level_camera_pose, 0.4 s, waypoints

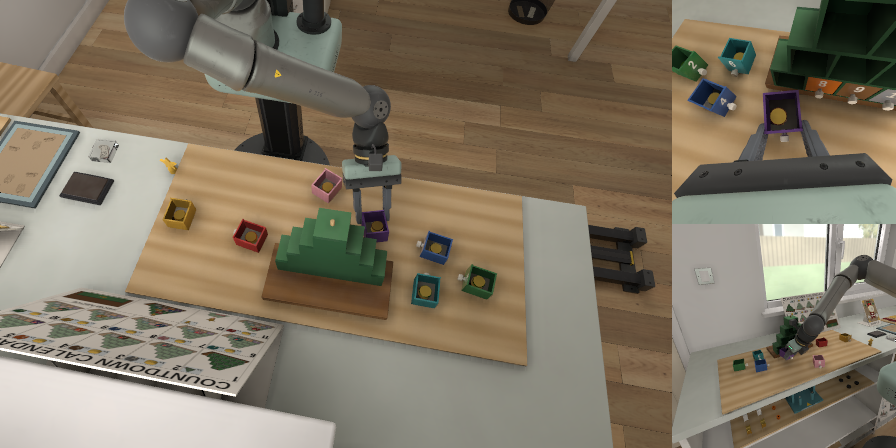R 90 761 409, 8 80 -60, -99 0 -13, 47. Base. Camera 819, 2 89 46, 100 -2 0
R523690352508580440401500487047 B500500500

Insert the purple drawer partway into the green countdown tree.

R522692349505580440400500491044
